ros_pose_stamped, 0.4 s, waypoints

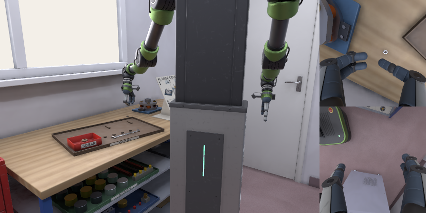R 600 -220 45, 0 0 -100, 100 0 0, 126, tips 0 -75 146, 12 74 147, -12 74 147. L 485 627 75, 15 -3 -99, -99 -7 -15, 22, tips 0 20 129, 12 -19 131, -12 -19 131. Base. Camera -929 -129 436, 91 35 -23, 35 -94 -1
right_pose: {position: {x: 0.6000, y: -0.2203, z: 0.0449}, orientation: {x: -0.707, y: -0.707, z: 0.001, w: 0.000}}
right_gripper: {position: 0.1261}
right_thumb: {thumb_x: 0.0000, thumb_y: -0.0749, thumb_z: 0.1456}
right_index: {index_x: 0.0115, index_y: 0.0736, index_z: 0.1467}
right_middle: {middle_x: -0.0115, middle_y: 0.0736, middle_z: 0.1467}
left_pose: {position: {x: 0.4847, y: 0.6270, z: 0.0749}, orientation: {x: -0.728, y: 0.682, z: -0.064, w: 0.040}}
left_gripper: {position: 0.0221}
left_thumb: {thumb_x: 0.0000, thumb_y: 0.0202, thumb_z: 0.1294}
left_index: {index_x: 0.0115, index_y: -0.0191, index_z: 0.1308}
left_middle: {middle_x: -0.0115, middle_y: -0.0189, middle_z: 0.1306}
base: {forward: 0.0000, left: 0.0000, turn_left: 0.000}

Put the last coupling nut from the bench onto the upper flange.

right_pose: {position: {x: 0.6001, y: -0.2205, z: 0.0448}, orientation: {x: -0.707, y: -0.707, z: 0.001, w: 0.001}}
left_pose: {position: {x: 0.4719, y: 0.6263, z: 0.0676}, orientation: {x: -0.545, y: 0.837, z: -0.052, w: 0.020}}
left_gripper: {position: 0.0224}
left_thumb: {thumb_x: 0.0000, thumb_y: 0.0202, thumb_z: 0.1298}
left_index: {index_x: 0.0115, index_y: -0.0194, index_z: 0.1309}
left_middle: {middle_x: -0.0115, middle_y: -0.0189, middle_z: 0.1307}
base: {forward: 0.0001, left: 0.0001, turn_left: 0.000}
